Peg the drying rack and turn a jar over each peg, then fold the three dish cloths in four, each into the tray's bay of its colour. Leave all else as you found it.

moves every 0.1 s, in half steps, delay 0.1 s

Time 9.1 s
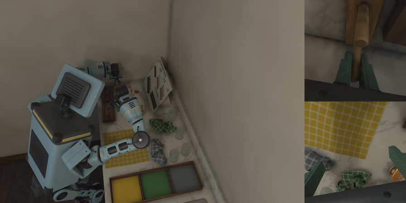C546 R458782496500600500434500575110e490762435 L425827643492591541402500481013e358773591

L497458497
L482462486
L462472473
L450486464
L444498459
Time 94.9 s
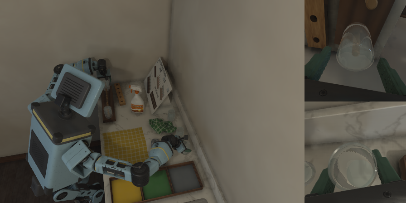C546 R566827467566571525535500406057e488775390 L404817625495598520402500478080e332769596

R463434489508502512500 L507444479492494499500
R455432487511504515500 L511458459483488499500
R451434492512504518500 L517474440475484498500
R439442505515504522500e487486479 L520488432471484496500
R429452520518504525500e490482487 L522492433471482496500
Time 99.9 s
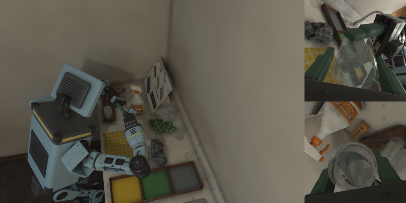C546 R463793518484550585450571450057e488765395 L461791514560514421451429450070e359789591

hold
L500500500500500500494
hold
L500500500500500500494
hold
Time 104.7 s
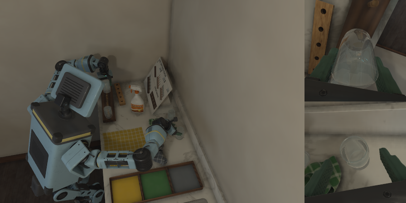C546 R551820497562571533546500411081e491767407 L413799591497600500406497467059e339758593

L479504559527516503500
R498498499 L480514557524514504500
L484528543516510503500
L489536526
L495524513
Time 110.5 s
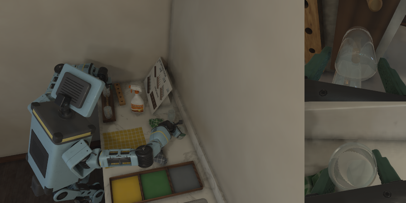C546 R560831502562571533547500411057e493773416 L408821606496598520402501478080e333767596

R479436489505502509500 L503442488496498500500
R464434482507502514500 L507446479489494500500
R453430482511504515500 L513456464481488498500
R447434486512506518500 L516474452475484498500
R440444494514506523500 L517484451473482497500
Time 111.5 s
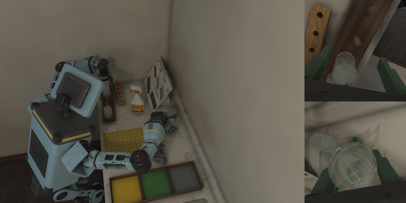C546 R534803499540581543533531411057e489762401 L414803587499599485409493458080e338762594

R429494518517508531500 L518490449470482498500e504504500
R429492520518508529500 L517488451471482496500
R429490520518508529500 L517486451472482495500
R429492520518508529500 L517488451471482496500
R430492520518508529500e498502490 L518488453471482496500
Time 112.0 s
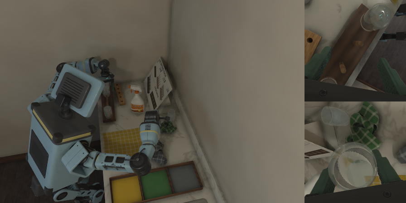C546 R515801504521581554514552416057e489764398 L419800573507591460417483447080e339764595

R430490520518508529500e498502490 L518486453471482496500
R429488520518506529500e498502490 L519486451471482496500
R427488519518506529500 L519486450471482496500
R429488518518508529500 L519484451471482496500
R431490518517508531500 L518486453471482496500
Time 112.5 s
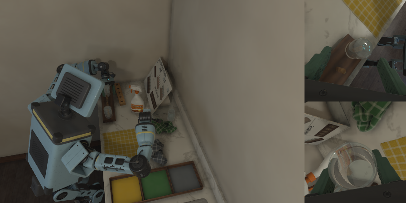C546 R495798509504574567491567426057e488765396 L424796560518577439426470440080e338768595

R430490520518506529500 L520486454471482496500
R429490520518506529500 L524488454471482496500
R429486518518508529500 L526490455471482496500e499514502
R430486516518508529500 L528492455471482496500
R430488516518508529500e500500500 L530494454471482496500
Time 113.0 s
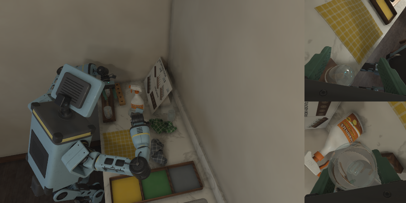C546 R476795514491562578466572439057e488767395 L430793547532558425436455438080e337773596

R436490516517506527500e500496504 L532496455471482496500
R460492511510504517500e501496503 L536496457471482496500
R486498503e501502503 L540496456472482495500
L540496456471482496500
L540492456471482496500
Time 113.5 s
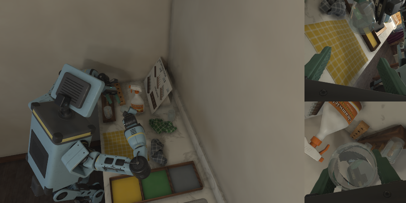C546 R463793517484550585450570449057e489767395 L440792535547535419444441442080e339780597

R500500500 L540494458471482496500
L535496463474482495500
L522498479484490497500
L507498494494496499500
hold
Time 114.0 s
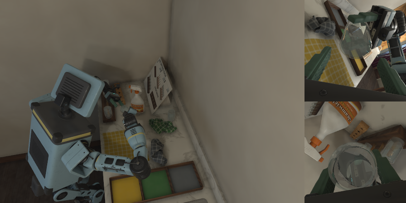C546 R463793517484550585450570449057e489767395 L449790525560515421451429450080e344788595

hold
L516502483
L534504467
R501500498502500501500 L541502461
L539502464
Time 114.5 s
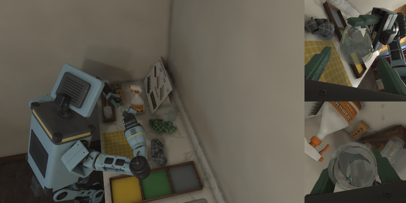C546 R463793517484550585450570449057e489767395 L453791521560514421451429450080e349788594

L532502470
L525502476
L514500487
hold
hold
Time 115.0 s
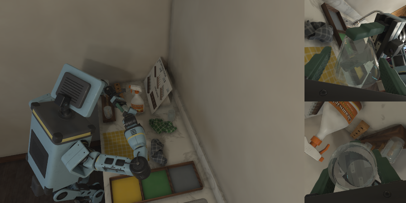C546 R463793517484550585450570450057e489767395 L461791514560514421451429450080e358787591

L499500502
L500500500500500500494
L500500500
L500500500500500500494
hold
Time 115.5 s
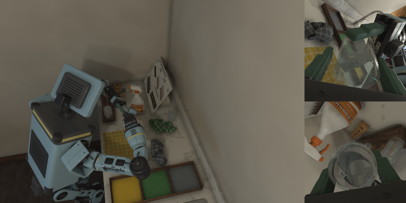C546 R463793517484550585450570450057e489767395 L461791514560514421451429450070e358787591

L500500500500500500494
hold
L500500500500500500494
hold
L500500500500500500494
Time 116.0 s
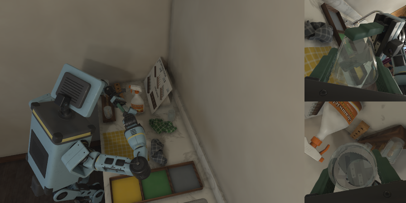C546 R463793517484550585450570450057e489767395 L461791514560514421451429450060e358787591

hold
L500502500500500500494
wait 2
R500498500500498500527
hold
L500500500
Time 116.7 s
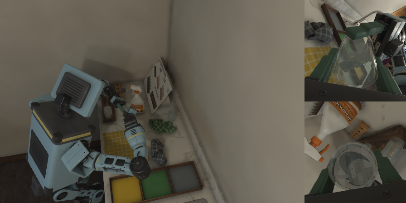C546 R463793517484550585451571449074e489767395 L461792514560515421451429450059e358787591

hold
L500498500
hold
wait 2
R503488477
R510474456
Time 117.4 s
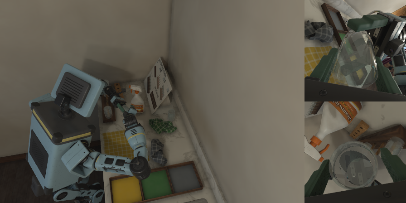C546 R463793517484550585450570449084e489767395 L461791514560515421451429450059e358787591

R519468450499498493500
R528474455496494485500 L497500501503502499500
R538488477492490479500 L482500516513508501500
R542502498489488474500 L465500531521514502500
R543510512491486470500 L456500536527516503500e471458512
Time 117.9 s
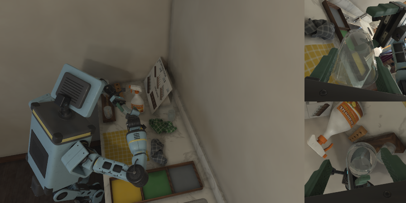C546 R471787507486555582462574444084e485769385 L458791516557520420449432447059e357785592

R543514516491486470500e510488528 L455502535527516503500e472456510
R545514517488486471500e509484530 L457502534527518503500
R545512517489486469503 L458502537527518503500
R545516517491488470500 L458504537528518505500
R545514517491488470495 L458502537528518505500
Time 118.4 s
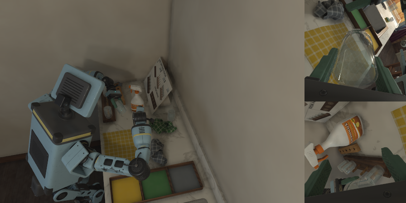C546 R483791511492566575492574434087e488766393 L446792526543542420442445440059e350776594

R545514517489486469500 L461502536527518503500
R544514519491486470500 L463502536527516503500
R547512518490488472500 L467504536527516503500
R548510516490488472500 L469506537527518503500
R548512516491488470500 L473508538527518503500e495472496
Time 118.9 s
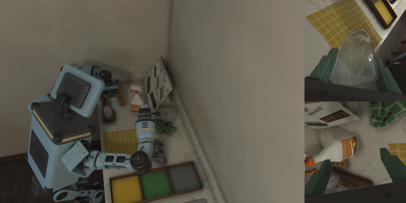C546 R495794516503573568521566428082e490764401 L436793536529563428433459438059e346768594

R548514516489486469500 L474506541527518503500
R547514518489486469500 L476504540526518505500
R547514518491488470500 L478508541528516505500
R546512515491488470500e501490524 L481508540529516504500
R544512514491486470503 L481506540527518503500
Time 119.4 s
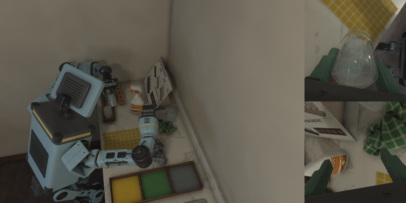C546 R508798521515577562547550427082e491763409 L429795547515581443424472441059e345762593

R545510517491486470500 L481506540527518503500
R548514516491488470495 L481508540527518503500
R545512517491488470500 L483504540527516503500
R545514517489486469500 L483504540527516503500
R546516520489486469500 L481504540527518503500
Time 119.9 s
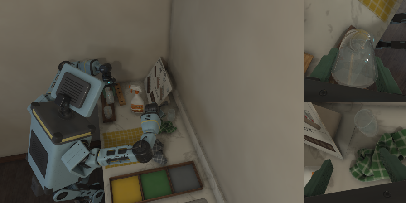C546 R521802525529576558567527431080e491762416 L424797559505593464416485448059e346758591

R547520522491488470500 L480504542529518504500e496480494
R548528529492488473500 L480506542529516504500e493482495
R549538532493488475500e500512541 L480506542527516503500e495486496
R542546533494492482500 L482506542527518503500e493488497
R532550531498496490500 L482502542527518503500
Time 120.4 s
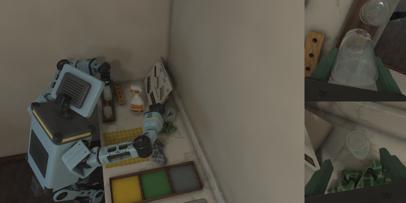C546 R534810533541572556579503439080e491765426 L419799570498599489408494460059e344754590

R525558528 L482504542527516503500
R521556526 L484504543527516503500
R513534516 L484506543526516505500
R504510506 L482514542524516504500
L486524533516510503500
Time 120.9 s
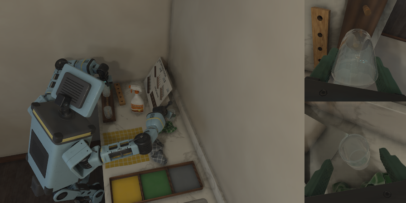C546 R539822539542571556580500440080e491772436 L414800582495599514403499475059e342752590

L488534523508504501500
L495524513
L498508504
hold
hold
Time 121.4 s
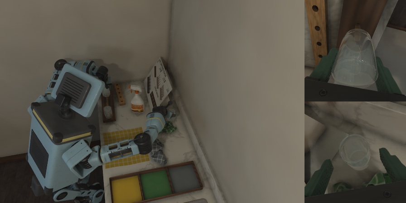C546 R539822539542571556580500439080e491772436 L412806586495598520402500478059e339754592

L500522500
L500546500e498514506
L498556499e499518506
L500552500e499518506
L500554500e504522506
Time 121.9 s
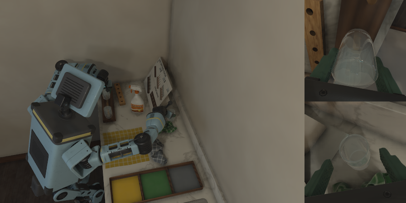C546 R539822539542571556580500439080e491772436 L412815586495598520402500478059e339757593

L500552500e501524507
L500538500e500516504
L500522500
L500516500
L500510500
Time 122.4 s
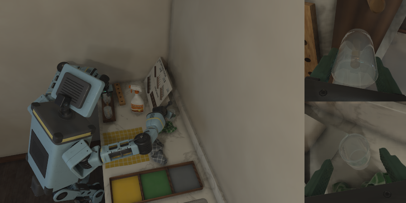C546 R539822539542571556580500439080e491772436 L412826586495598520402500478059e340762594

L500508500
hold
L500508500
hold
L500510500499500502521
L500506500
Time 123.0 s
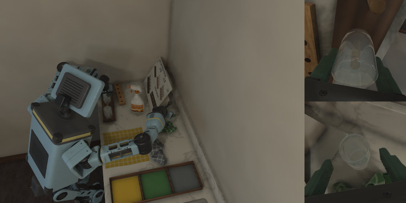C546 R539822539542571556580500439080e491772436 L412826586496598521402500478059e340762594

L499504502
L500496500
hold
hold
hold
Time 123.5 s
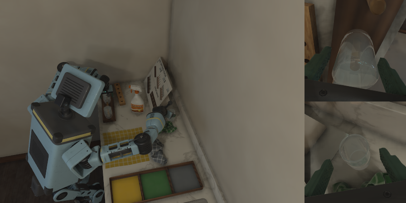C546 R539822539542571556580500439080e491772436 L412827586495598520402500478080e340763594

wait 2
R509516508500500500503
R518530519500500500496
R520538524
R518534525500500500497
R517534522
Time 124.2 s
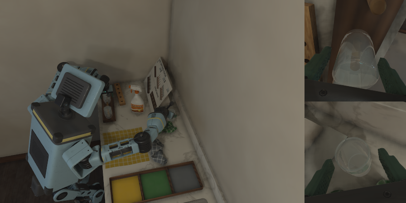C546 R543828543542571556580500440075e491776441 L412827586495598520402499478080e340763594

R517532522
R516528518
R512522514
R506512507
hold
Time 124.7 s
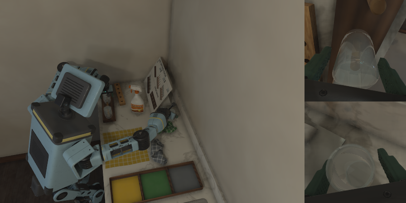C546 R546835548542571556580500440075e488782449 L412827586495598520402500478080e340763594

hold
R500498500500500500494
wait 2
R500500500
hold
R500500500500500500494
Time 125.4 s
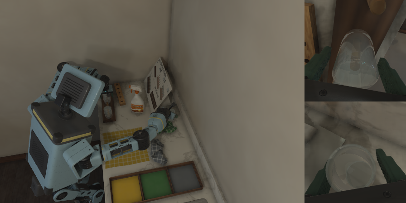C546 R546835548542571556580500440069e488783450 L412827586495598520402500478080e340763594

hold
R500500500500500500494
hold
R501500498500500500494
hold
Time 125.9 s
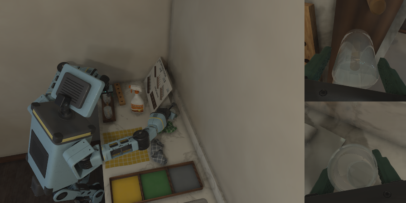C546 R546835548542571556580500440057e488783450 L412827586495598520402500478080e340763594

R500500500500500500494
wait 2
R500482500 L501476498
R497462497 L502454496
R495448491 L502442496
R490446487501502503500 L499444497498500499500
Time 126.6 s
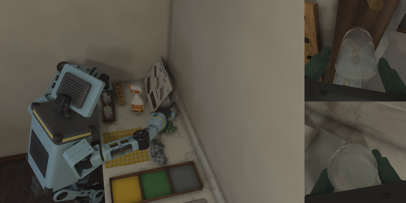C546 R546831548542571556580500440057e488781449 L412822586495598520403500478080e340761593

R484438480503506508500 L503444493494498498500
R474434474504506515500e508456460 L505446487489492500500e503476493
R468432467507508520500e506454455 L508458475481488498500e505484493
R466432464506510522500 L512472466475484498500e505496498
R455442468507512525500 L513484464471482496500e506504501
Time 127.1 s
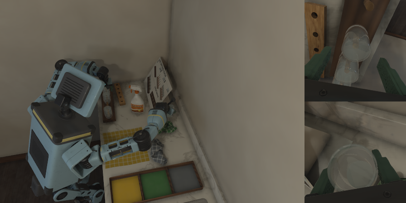C546 R541814542538573557576510436057e490770439 L413807583496599512404499473080e340755592

R446454473510512528500 L512488466471482496500e504506502
R444470474511514531500 L512490466471482496500e506510502
R444480478510514533500 L515490465473482497500e506510502
R441484481510514533500 L515488465473482497500e503512503
R438488482510514533500 L516488468471482496500e503512503
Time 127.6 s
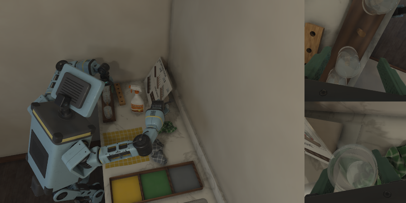C546 R527803534526576559562534429057e491764427 L417804573499599485410492458080e341757592

R440494483509514530500 L516490468471482496500e498512504
R441492486509512530500 L515488465471482496500e496514505
R443490486511512531500 L514488467471482496500e493516506
R443492486511514531500 L513488469471482496500e493516506
R441492486508514532500 L514488467471482496500e491514505
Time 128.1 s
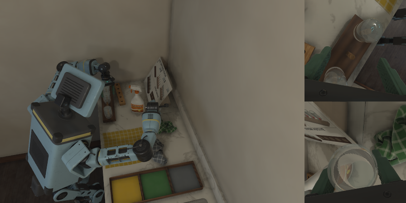C546 R509800529510575565537558427057e492764416 L421800563508590457418481445080e341761594

R441490486509514530500 L514488467471482496500
R443492486511514531500 L513488469471482496500
R443492486511512531500 L515486470471482496500
R444492485511512531500 L518488468471484496500
R442492484509514530500 L519488467473484497500
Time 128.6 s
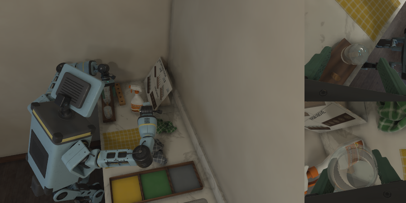C546 R495798526499571570511570430057e491765410 L425797555519577438427469439080e339765595

R442490484509514530500 L519488465473482497500
R443490486511514531500 L521488466471482496500
R445490485511512531500 L524490465471482496500
R445492485511512531500 L526488463471482496500
R445490485511514531500 L527490462471482496500
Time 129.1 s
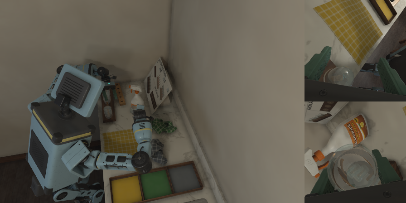C546 R478796521489561578478575438057e490768400 L432793545533556424437453438080e337772596

R443488486509514530500e494498478 L530492461471482496500e504518502
R445486487509512530500e494498478 L535492458471482496500
R448490489510512528500e495500481 L538494457471482496500
R469494491506508518500 L540496456471482496500
R488496497501502507500 L540496456472482495500
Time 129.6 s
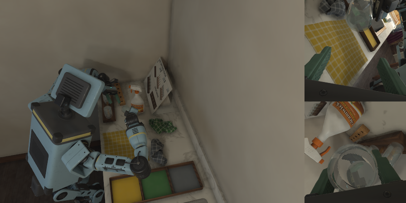C546 R465793518485551585453571448057e489768396 L440791535547535419444440442080e339777596

L539500460471480496500
L536496466473482497500
R500500500 L522496479484490497500
hold
hold
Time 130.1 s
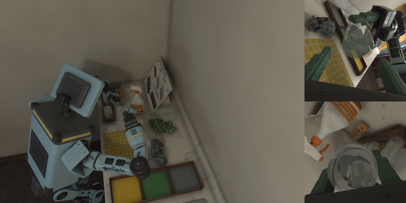C546 R463793517484550585450570449057e489768395 L449790525559515421451429450080e345785596

hold
L516500483
L531500463
L539500456
L537498459
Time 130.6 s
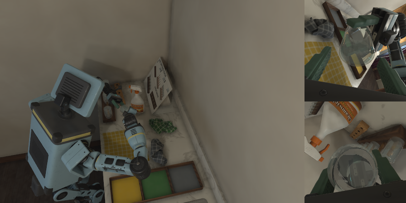C546 R463793517484550585450570449057e489768395 L454790520559515421450429450080e349785594

L531498468
L523498477
L514500488
hold
hold
